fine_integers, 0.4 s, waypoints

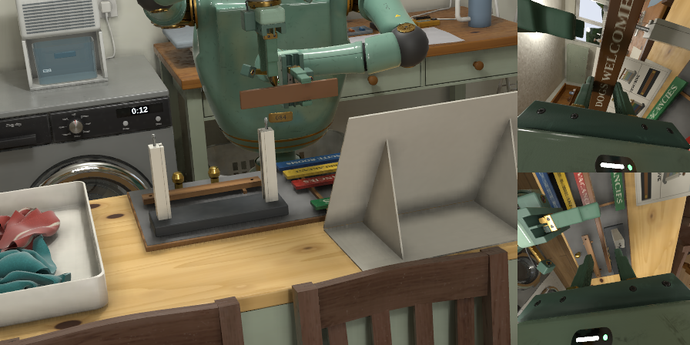R 558 -56 1153, 0 0 -100, 99 17 0, 39. L 543 14 1095, 98 17 -2, -2 0 -100, 35. Camera 2184 -195 1550, -93 6 -35, 9 99 -7
55764,-5591,115261,-20207,-24043,-20,3900,54258,1402,109496,-13028,10914,-10720,3481

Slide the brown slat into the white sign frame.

55762,-5534,115263,-20205,-24042,-17,3900,54332,851,109584,-12852,10861,-10862,50
